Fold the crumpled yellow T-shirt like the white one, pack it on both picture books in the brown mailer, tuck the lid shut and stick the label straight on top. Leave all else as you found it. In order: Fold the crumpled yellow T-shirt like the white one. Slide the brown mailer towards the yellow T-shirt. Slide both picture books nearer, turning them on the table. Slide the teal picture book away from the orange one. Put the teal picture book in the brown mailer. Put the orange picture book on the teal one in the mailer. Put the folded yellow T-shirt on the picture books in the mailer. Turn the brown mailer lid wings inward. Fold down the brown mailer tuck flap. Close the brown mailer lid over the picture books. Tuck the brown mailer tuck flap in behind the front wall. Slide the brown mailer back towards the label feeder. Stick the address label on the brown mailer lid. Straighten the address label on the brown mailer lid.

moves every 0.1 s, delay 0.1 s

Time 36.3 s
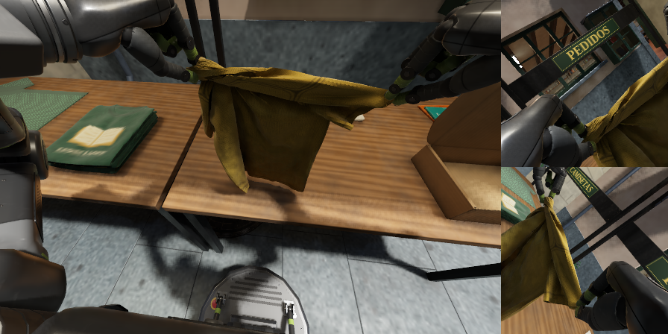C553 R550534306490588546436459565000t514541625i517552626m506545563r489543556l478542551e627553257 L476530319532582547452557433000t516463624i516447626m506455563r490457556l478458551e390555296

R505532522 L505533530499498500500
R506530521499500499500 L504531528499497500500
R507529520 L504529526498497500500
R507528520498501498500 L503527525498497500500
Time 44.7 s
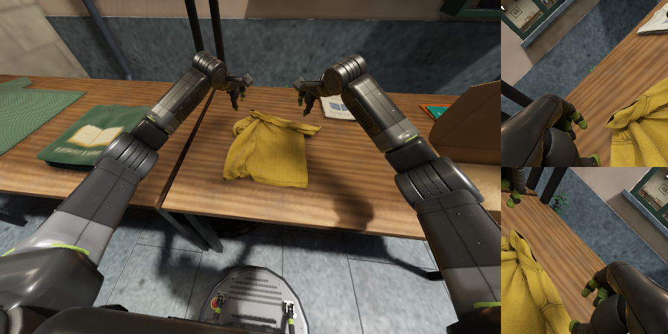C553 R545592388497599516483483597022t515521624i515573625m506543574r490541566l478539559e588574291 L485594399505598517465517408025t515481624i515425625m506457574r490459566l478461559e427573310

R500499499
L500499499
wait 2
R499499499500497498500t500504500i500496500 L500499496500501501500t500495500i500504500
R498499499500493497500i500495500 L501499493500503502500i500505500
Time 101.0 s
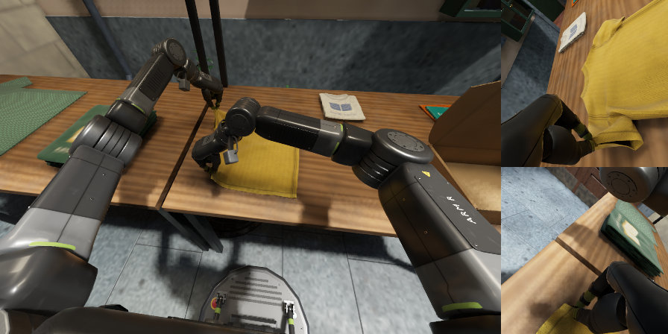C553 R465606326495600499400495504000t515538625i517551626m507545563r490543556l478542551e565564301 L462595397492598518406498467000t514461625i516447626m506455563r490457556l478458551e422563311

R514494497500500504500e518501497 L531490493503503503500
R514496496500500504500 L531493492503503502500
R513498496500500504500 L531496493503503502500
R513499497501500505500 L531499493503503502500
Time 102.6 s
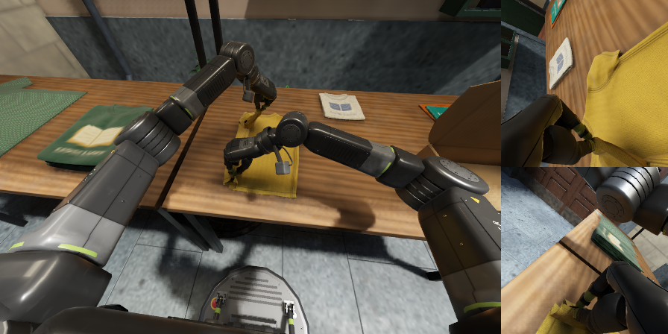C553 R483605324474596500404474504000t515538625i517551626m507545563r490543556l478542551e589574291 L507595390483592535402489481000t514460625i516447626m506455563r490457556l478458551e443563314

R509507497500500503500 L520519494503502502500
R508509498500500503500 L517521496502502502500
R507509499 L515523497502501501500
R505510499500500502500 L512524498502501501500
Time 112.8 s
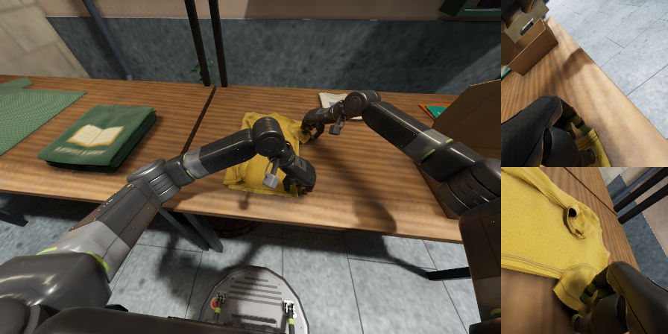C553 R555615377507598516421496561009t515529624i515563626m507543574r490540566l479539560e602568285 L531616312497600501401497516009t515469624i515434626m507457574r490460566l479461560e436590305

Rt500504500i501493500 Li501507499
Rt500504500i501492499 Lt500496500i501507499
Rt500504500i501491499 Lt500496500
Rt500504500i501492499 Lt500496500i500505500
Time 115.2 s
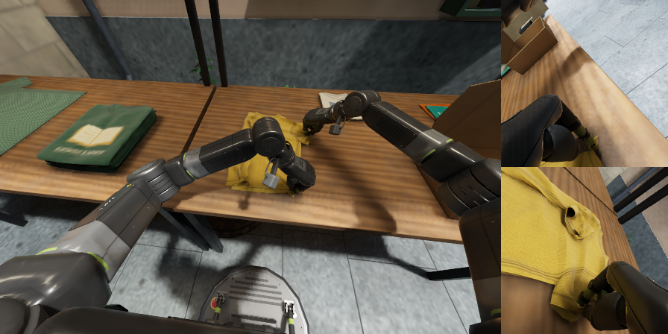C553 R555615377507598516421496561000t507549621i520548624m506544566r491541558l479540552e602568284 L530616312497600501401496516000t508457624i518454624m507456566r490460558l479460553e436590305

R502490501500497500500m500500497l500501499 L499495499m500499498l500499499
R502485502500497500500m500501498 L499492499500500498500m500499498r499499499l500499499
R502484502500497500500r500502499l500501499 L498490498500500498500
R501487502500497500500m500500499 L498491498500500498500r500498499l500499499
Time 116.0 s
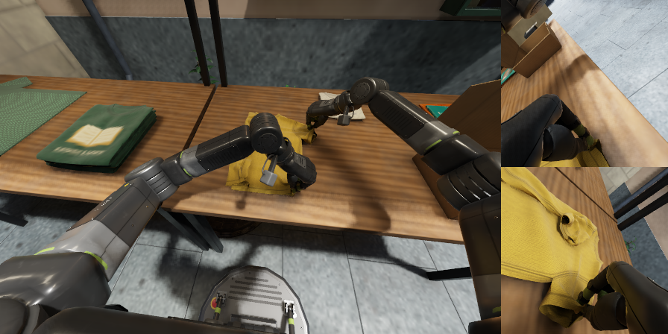C553 R556608378506599516417496556000t507549621i521547624m506545563r490543556l478542551e601565286 L530612312500600501401499516000t508455624i518454624m506455564r490457556l478458550e435589305

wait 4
R496493499500499500500e499494502 L497496500500500499500
R493487498501499499500e498491503 L495493500
R488480499501498498500e496488504 L492489501499500497500
R484477499501498497500 L490488500499500496500
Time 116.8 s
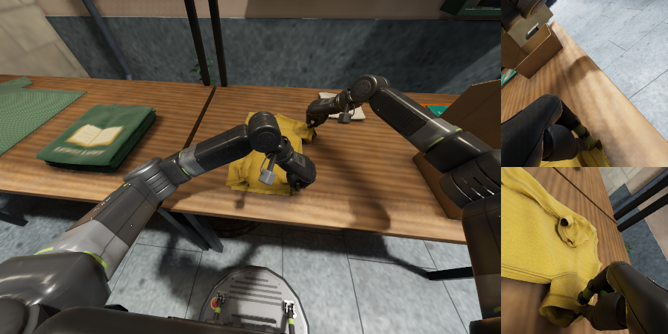C553 R555607378506598516416496555000t507549621i521547624m506545563r490543556l478542551e601564286 L529611312500600501401500516000t508455624i518454624m506455564r490457556l478458550e434589305

R481478500501497496500 L488489500499500496500
R479479501502497496500 L487490501500500496500
R476482502502497496500 L486490502499500496500
R475485502502497496500 L486491501499500496500
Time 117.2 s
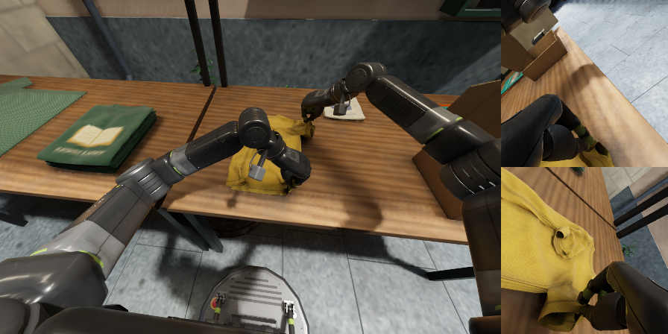C553 R550599379510598518415499552000t507549621i521547624m506545563r490543556l478542551e598559288 L526607313505600500401505516000t508455624i518454624m506455564r490457556l478458550e430589305

R475489502502497497500 L487493501499500496500
R478491502502497497500 L489495501500500496500
R483494501 L492497501499500497500
R487495501501499498500 L494497501
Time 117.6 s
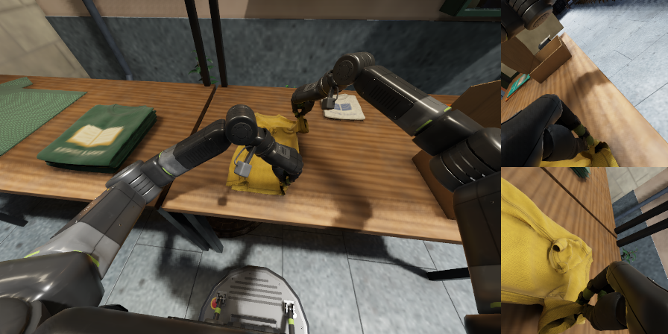C553 R541595380513597521413502549000t507549621i521547624m506545563r490543556l478542551e593557292 L522605313511599499402511516000t508455624i518454624m506455564r490457556l478458550e425590303

R493498500 L497498500500500499500
hold
hold
hold
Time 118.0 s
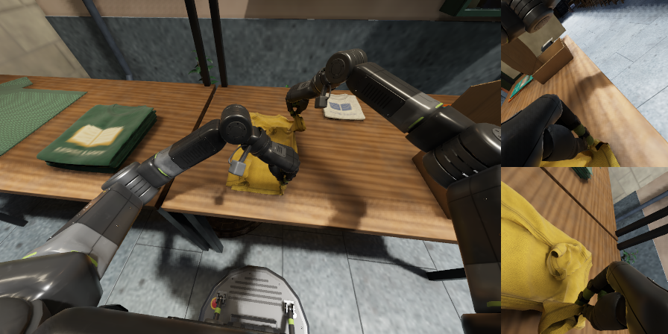C553 R538594380515596522412503548000t507549621i521547624m506545563r490543556l478542551e591556293 L520604314513599499402513516000t508455624i518454624m506455564r490457556l478458550e423591302

hold
hold
R501498499
hold
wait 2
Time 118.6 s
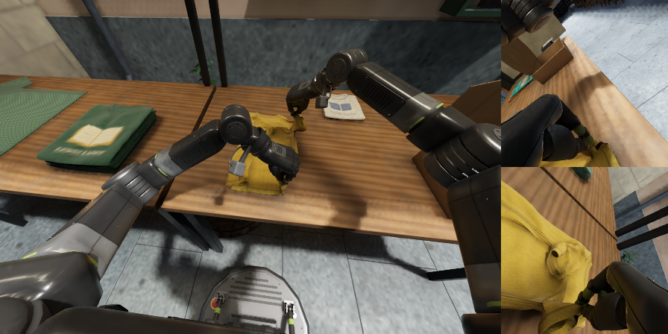C553 R538594380515596522412503548000t507549621i521547624m506545563r490543556l478542551e591556293 L520604314513599499402513516000t508455624i518454624m506455564r490457556l478458550e423591302

R495499499500499499500 L497499499500500499500
R489498500501498498500 L494499499500500498500
R480498501501497497500 L490499500499500497500
R475498501502497497500 L487499501499500496500
R472499501502497496500e482494509 L486499501499500495500
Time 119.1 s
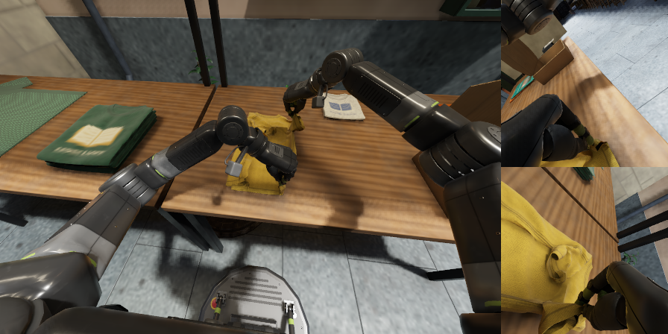C553 R535594381516596523411504546000t507549621i521547624m506545563r490543556l478542551e589556294 L519604314514599498402515515000t508455624i518454624m506455564r490457556l478458550e421591301

R474500502502497496500e481494508 L486499501500500495500e482503492
R475500502502497496500 L487499502500500495500
R475499503503497496500 L487499502499500495500
R475502502503497496500 L487502501499500496500
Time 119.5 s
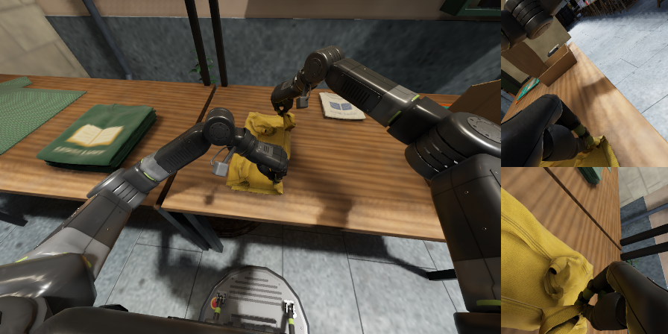C553 R525594382520595526410507543000t507549621i521547624m506545563r490543556l478542551e582554297 L514604314521598498403521515000t508455624i518454624m506455564r490457556l478458550e415592298

R475504503502497496500 L487503501499500496500
R475508502502497497500 L487504502499500496500
R476510502502497497500 L488505502499500496500
R478512501502497497500 L488506501499500496500
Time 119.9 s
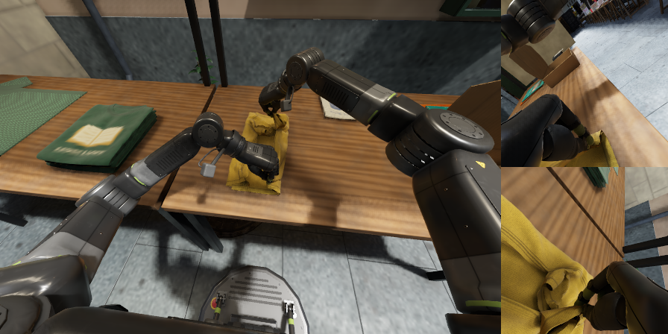C553 R516595383524593529409511539000t507549621i521547624m506545563r490543556l478542551e574554300 L509605315526596496405527515000t508455624i518454624m506455564r490457556l478458550e409595294

R481513501502497497500 L490507501500500496500
R484516501502498497500 L491509500500500497500
R486519501501498498500 L493510501500500498500
R489520501501499498500 L496510500499500498500
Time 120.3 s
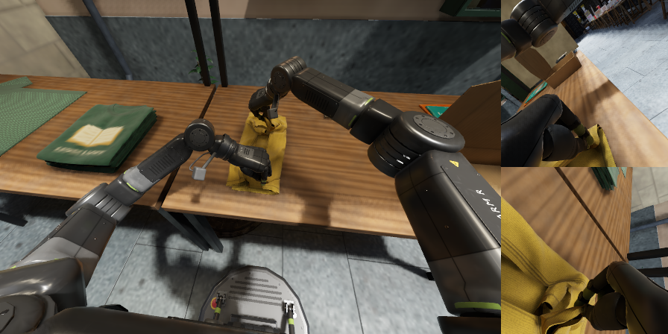C553 R508601384526591532408514536000t507549621i521547624m506545563r490543556l478542551e568556301 L505608316531595496406531515000t508455624i517454624m506454564r490457556l478458550e405597290

R492518501501499499500 L497509499
R495514500 L498507499500500499500
R497511499 L499505499
hold
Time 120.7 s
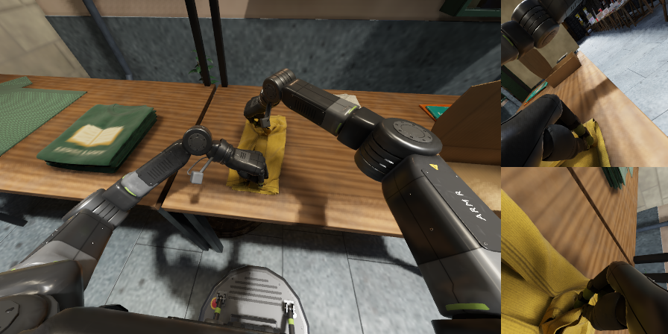C553 R505608385527590533408515535000t507549621i521547624m506545563r490543556l478542551e563559301 L504612316533594495407534514000t508455624i517454624m506454564r490457556l478458550e404599287

R499502498
R500499499500500499500
hold
R501498499
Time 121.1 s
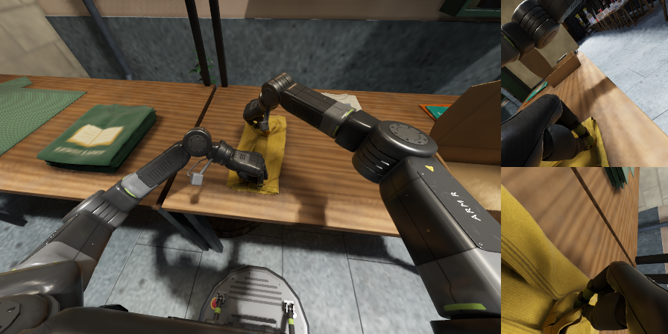C553 R504610385528590533408515535000t507549621i521547624m506545563r490543556l478542551e563560301 L504613316533594495407534515000t507455624i517454624m506454564r490457556l478458550e403599287

Re501497500
hold
hold
hold
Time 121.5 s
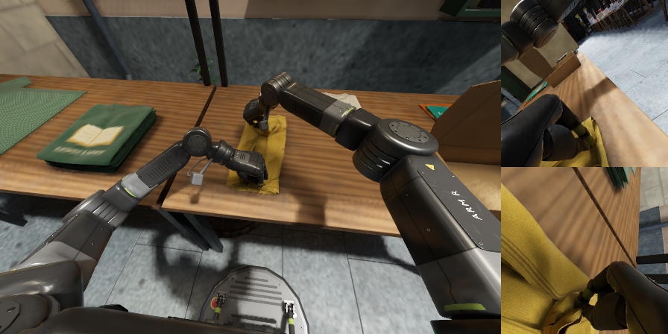C553 R504610385528590533408516535000t507549621i521547624m506545563r490543556l478542551e562559302 L504612316533594495407534515000t507455624i517454624m506454564r490457556l478458550e403599287

hold
hold
L502499499
hold
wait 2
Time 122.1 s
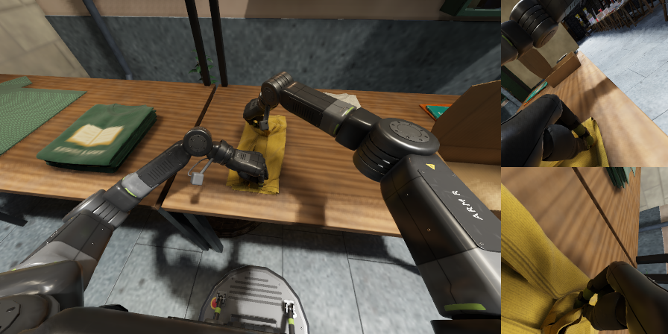C553 R504610385528590533408516535000t507549621i521547624m506545563r490543556l478542551e562559302 L504612316533594495407534515000t507455624i517454624m506454564r490457556l478458550e404599287

hold
Rt509503499i498495497m500500502r500499502l500499501 Lt508490497i501506497m500501501r500501502l500501501
Rt507489502i496508500m500500504r500499503l501499503 Lt508506500i499491501m500501504r500501503l501501503
Rt505480503i495517502m500499506r500498508l501498507 Lt507513501i498486501m500501506r500502508l501502507
Rt510477504i496520502m500498509r500499505l501498505 Lt507519500i497479501m500501509r500501505l500501505
Rt510479503i496519502l500499503 Lt506516500i498482501m500502505l500501503
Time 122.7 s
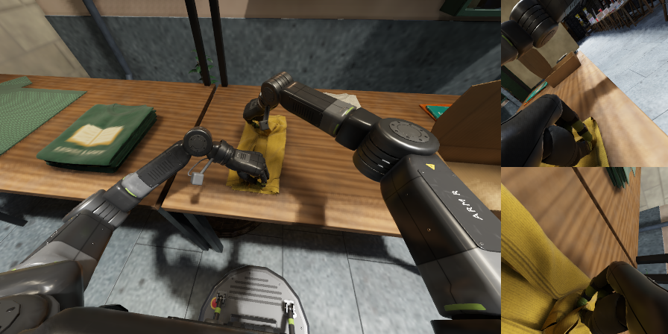C553 R504610385528590533408516535000t510537623i517557625m506545568r490541561l479540555e562559302 L504612316533594495407534515000t513462624i516445624m506456568r490459561l479460555e404599287

Rt504492501i499507500r500500502l500500502 Lt501508500i499490501m500501504r500500502l500500502
Rt500499500i499501500m500500502l500500502 Li500498500
Ri500498500r500500502 Li500501500
Ri500498500r500500502l500500501 Lr500500502l500500502
Rl501500501
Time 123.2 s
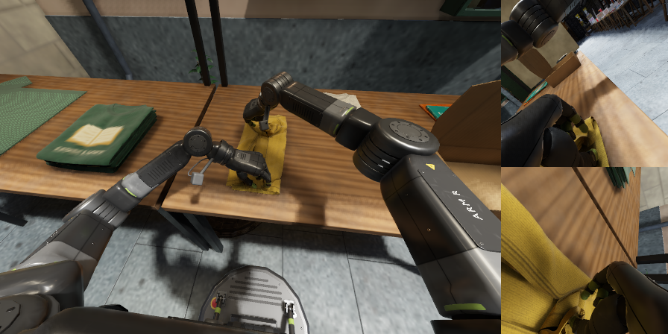C553 R504610385528590533408516535014t515526624i515568625m506543574r490541565l478539559e562559302 L504612316533594495407534515013t515474625i515433625m507457574r490459565l478460558e404599287

Rr500499501
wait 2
R502486498501500502500 L501487498
R503474497501500503500 L500474498501500502500
R505465498501502505500 L498464500502497503500
R507468499501504507500 L495463503502494505500
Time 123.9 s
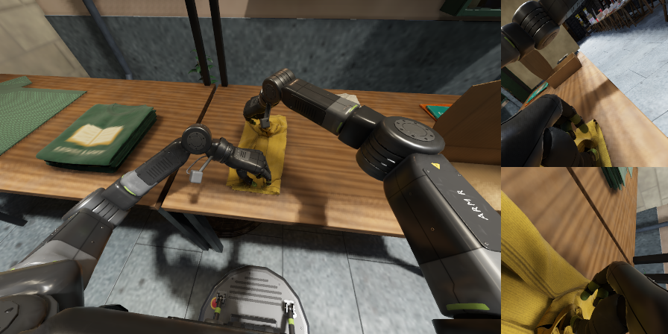C553 R504605385527590534407514535014t515526624i515567625m506543574r490540566l479539559e564558301 L504608316533594495407533515013t515474625i515433625m507457574r490459566l478461560e404598288

R513473501500507508500 L487468511502488505500
R520480502499510508500 L478473520503485505500
R527485503498512508500 L468480531504482505500
R531488504498513508500e522496494 L464482538505482506500
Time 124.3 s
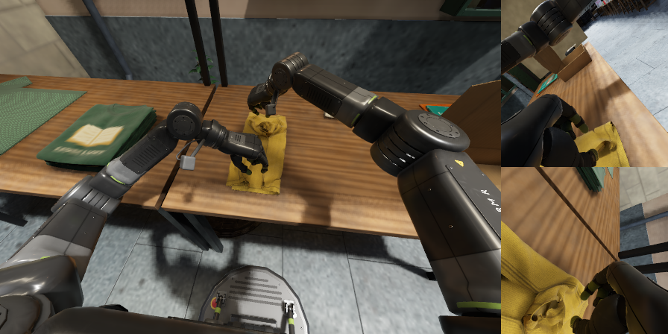C553 R508596385521592532410505543014t515526624i515567625m506543574r490540566l479539559e570555301 L499597320527596502404527503013t515474625i515433625m507457574r490459566l478461560e401590292

R534490505498512509500e522497494 L463485546505482506500
R535491505498512509500 L465488550505482506500
R532494505498512509500 L473492550504482505500
R528495505498512508500 L483495547504482505500
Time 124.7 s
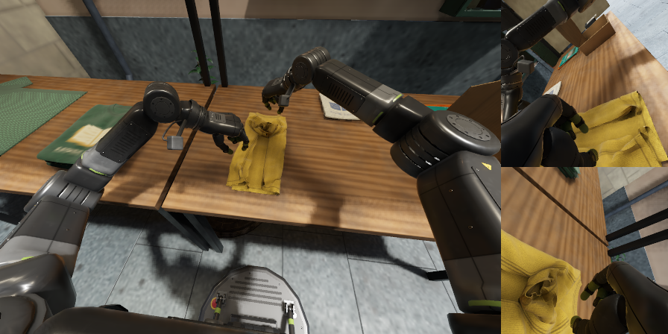C553 R520592387515595527418497557014t515526624i515567625m506543574r490540566l479539559e579554299 L485592337518597513404520482013t515474625i515433625m507457574r490459566l478461560e395583291

R524497505499511507500 L493497545503483503500
R522497504500510507500 L499498545501484501500
R520499504500510506500 L502499547500484499500
R519499505500510506500 L503500549500485498500
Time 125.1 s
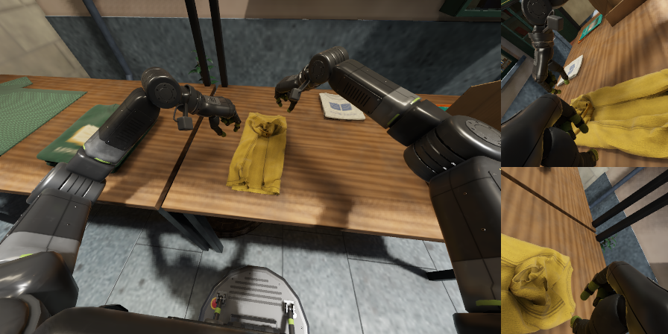C553 R529591389509597523428490568014t515526624i515567625m506543574r490540566l479539559e584555296 L479590356511598519410517461013t515474625i515433625m507457574r490459566l478461560e398581295

R518500505500510506500 L503500551500485498500
R518500505500509506500 L504501553500485498500
R518500504500509506500 L505502555500484499500
R517500504500509506500 L507504555501485499500
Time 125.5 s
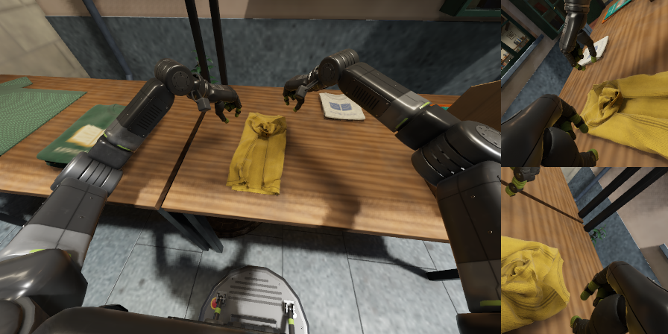C553 R536592391504597522438485577014t515526624i515567625m506543574r490540566l479539559e588556295 L480591375509598520419519444013t515474625i515433625m507457574r490459566l478461560e407579301

R514501504500509506500 L507503551501486499500
R511501503500507505500 L506502546501488499500
R507501502500505504500 L505501536501491499500
R505500501500504502500 L504502526501494499500
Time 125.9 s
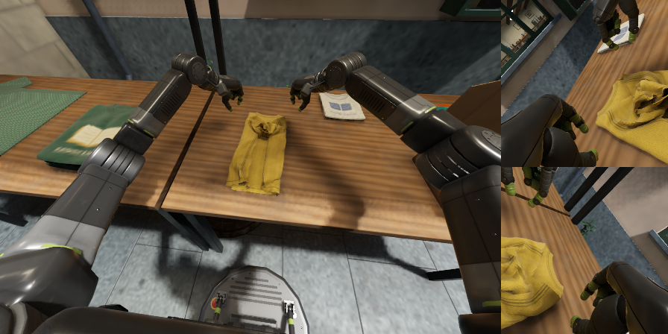C553 R541592393499598521448481583014t515526624i515567625m506543574r490540566l479539559e590558293 L481592395507598521431520430013t515474625i515433625m507457574r490459566l478461560e420575308

L504501513
R501499500 L502499505501498500500
R500498499500500500500
hold
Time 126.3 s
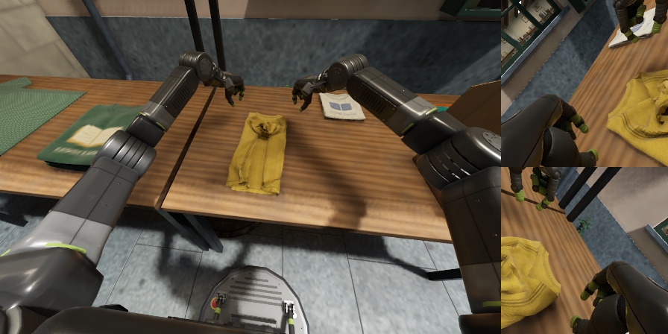C553 R542593394498598521452480585014t515526624i515567625m506543574r490540566l479539559e590558293 L482593402507598521436520426013t515474625i515433625m507457574r490459566l478461560e426572310

hold
hold
B501500500
B508500500
B520500500
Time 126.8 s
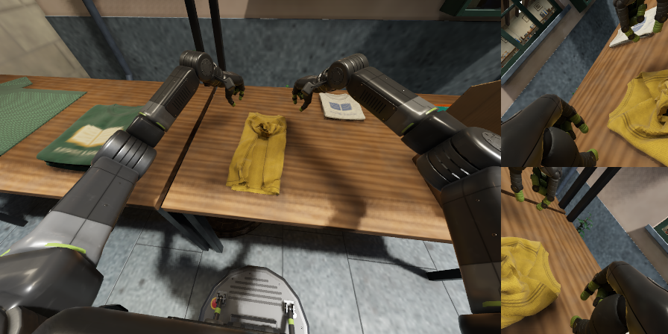C553 R543593394498598521452480585014t515526624i515567625m506543574r490540566l479539559e590558293 L482593402506597522436520426013t515474625i515433625m507457574r490459566l478461560e426572310

B529500500
L501503503 B530500500
B521500499
hold
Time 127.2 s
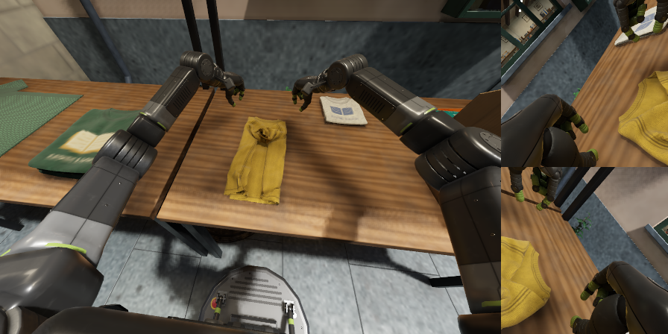C553 R543593394498598521452481585014t515526624i515567625m506543574r490540566l479539559e590558293 L483593403506597521436520426013t515474625i515433625m507457574r490459566l478461560e426572310

hold
hold
hold
hold
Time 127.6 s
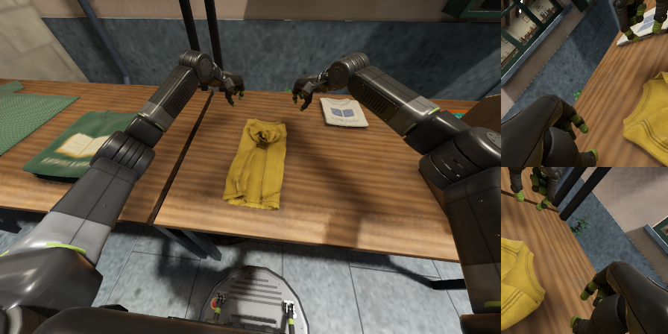C553 R543592394498598522451480585014t515526624i515567625m506543574r490540566l479539559e591558293 L482592402506597522436521426013t515474625i515433625m507457574r490459566l478461560e425573311

hold
hold
hold
hold
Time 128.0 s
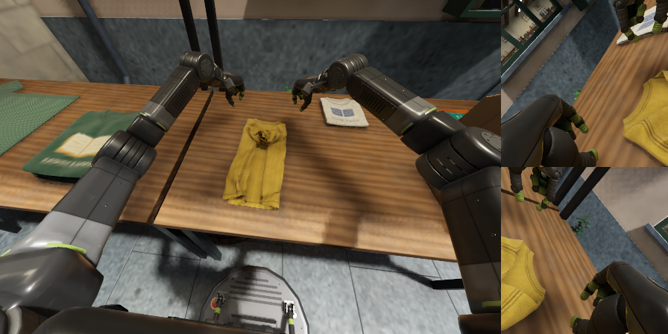C553 R542593394498598521452481585014t515526624i515567625m506543574r490540566l479539559e590558293 L483593402506597521436520426013t515474625i515433625m507457574r490459566l478461560e426572310

hold
hold
R501499499 L506499495499499499500t500501500i500499500
R501498498499500501500 L512498490497497498500
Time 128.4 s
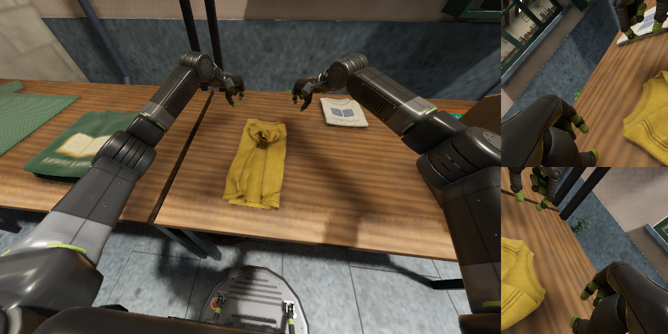C553 R543593394498598521452480585014t515526624i515567625m506543574r490540566l479539559e590558293 L483593402506597522436520426013t515474625i515433625m507457574r490459566l478461560e426572310

R503498498498501502500 L520499483495495496500
R503498499497501502500 L524499479493494495500
R503498499497501502500 L527500477493493495500
R503498499497500502500 L526499477492493495500
